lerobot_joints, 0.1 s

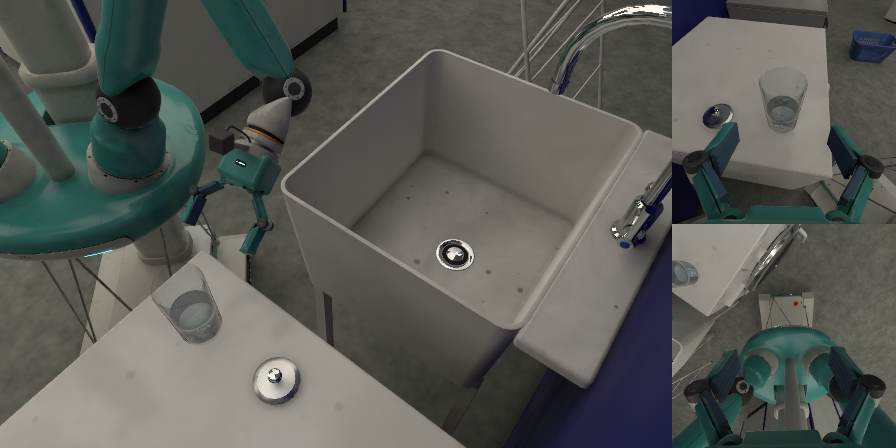R joints -48 28 57 -14 110 45, 371 16 644, 0 0 -100, 0 -100 0, 96. L joints 54 0 125 59 61 -134, 392 367 429, 70 -52 -49, -60 -80 -1, 96. Torso joints 468. Camera 811 516 980, -61 3 -79, 10 99 -4
{"right_j1.pos": -48.5, "right_j2.pos": 27.9, "right_j3.pos": 56.9, "right_j4.pos": -14.0, "right_j5.pos": 110.0, "right_j6.pos": 45.4, "right_grip.pos": 100, "left_j1.pos": 54.4, "left_j2.pos": 0.2, "left_j3.pos": 124.6, "left_j4.pos": 59.4, "left_j5.pos": 61.0, "left_j6.pos": -134.2, "left_grip.pos": 100, "t1.pos": 467.7}

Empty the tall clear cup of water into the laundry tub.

{"right_j1.pos": -48.5, "right_j2.pos": 27.9, "right_j3.pos": 56.9, "right_j4.pos": -14.0, "right_j5.pos": 110.0, "right_j6.pos": 45.4, "right_grip.pos": 100, "left_j1.pos": 54.3, "left_j2.pos": 0.4, "left_j3.pos": 124.4, "left_j4.pos": 59.2, "left_j5.pos": 61.1, "left_j6.pos": -134.0, "left_grip.pos": 100, "t1.pos": 467.7}
